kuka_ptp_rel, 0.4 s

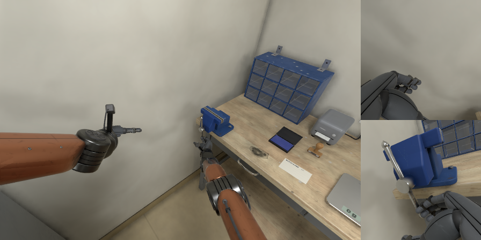R joints -13 107 -36 36 21 -28 76, 758 -8 869, 66 64 -40, 70 -71 1, 42, tips 13 11 104, 18 64 105, 4 68 105, -11 69 102. L joints 12 -4 9 141 51 -23 29, 455 232 1223, 74 -48 -47, -33 -87 35, 81, tips 13 10 103, 18 -89 104, 3 -89 105, -11 -90 102. Torso joints 230. Camera 63 11 1627, 75 9 -66, 13 -99 0

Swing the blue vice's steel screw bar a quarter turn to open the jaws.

R: PTP_REL {A1 1.51, A2 2.24, A3 -0.05, A4 -5.02, A5 1.93, A6 1.26, A7 -1.93}
R: GRIP(45.5)
R: SET_index({index_x 0.0, index_y 2.5, index_z 0.6})
L: PTP_REL {A1 -0.02, A2 0.05, A3 0.04, A4 -0.02, A5 0.06, A6 -0.05, A7 -0.03}
